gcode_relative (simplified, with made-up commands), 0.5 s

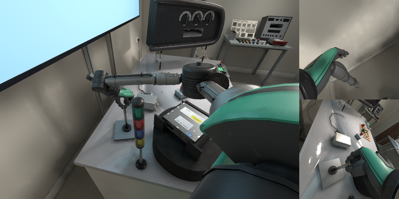R 529 -301 958, 0 1 -100, 17 -98 -1, 2, tips 14 39 124, 23 60 125, 5 52 124, -10 43 56, -22 41 51. L 449 280 947, -1 0 -100, -82 -57 1, 96, tips 15 12 123, 21 -106 124, 4 -106 125, -13 -107 122, -28 -104 102. Base. Head -42 38. Camera 80 -57 1411, 56 -53 -64, -67 -74 3

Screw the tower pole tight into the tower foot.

T1 G91 G1 X-0.1 Y0.5 Z-0.3 A-0.5 B0.2 C-6.7 S8.7
T1 M100 (thumb) -3.0 -15.2 4.2
T1 M100 (index) 1.0 10.8 2.0
T1 M100 (middle) -0.1 4.6 0.9
